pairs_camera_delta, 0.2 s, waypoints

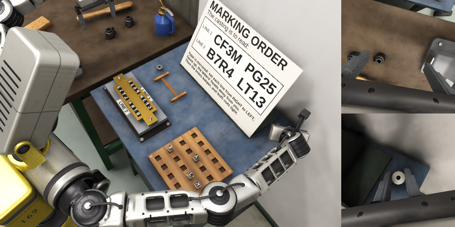R 390 52 1025, 20 -19 96, 96 22 -16, 26. L -270 -354 1112, 2 53 85, -83 48 -28, 110. Base. Camera 912, -2 -53 -85

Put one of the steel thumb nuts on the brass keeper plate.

R: position x=-13 y=+5 z=-35 rotation rx=-0.1 ry=-0.3 rz=-0.5 grip=-26 | L: position x=+0 y=+0 z=+0 | base forward=+0 left=+0 turn_left=+0.0
